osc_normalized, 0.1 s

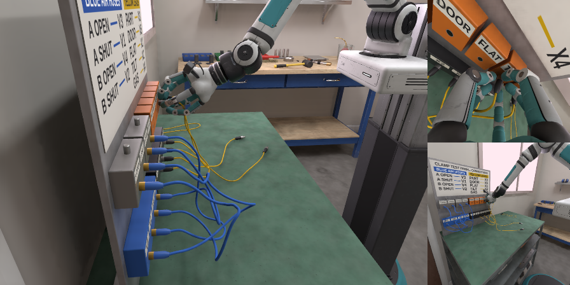R 775 254 275, 87 -1 -49, -4 -100 -5, 27, tips 0 -21 147, 21 -6 146, 12 18 147, -13 18 146, -21 -7 146. Base. Camera 638 1001 520, 1 -90 -45, -100 -1 1

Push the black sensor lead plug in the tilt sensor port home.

[-0.019, -0.002, 0.008, 0.000, 0.000, 0.000, 0.53, 0.000, -0.013, 0.000, 0.011, -0.003, 0.000, 0.006, 0.010, 0.001, -0.008, 0.008, 0.000, -0.010, -0.003, 0.000, 0.000, 0.000, 0.000]
